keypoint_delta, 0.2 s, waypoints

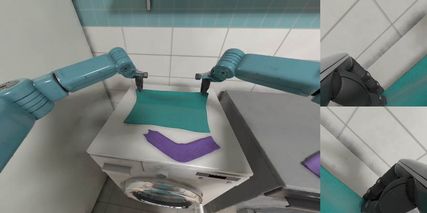R 224 297 473, 2 99 11, 16 -12 98, 1, tips 15 34 125, 22 49 125, 5 52 126. L -110 304 519, 1 99 11, -12 11 -99, 0, tips 16 -35 126, 21 -50 126, 8 -52 126. Base. Head 9 40. Camera 394, 0 64 76, 100 0 0

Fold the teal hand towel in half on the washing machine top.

R497497480501499512500499503t504538482i496478489m500488493 L495498481502499513501499504t504462482i498523488m497513493 B500500500 E500500
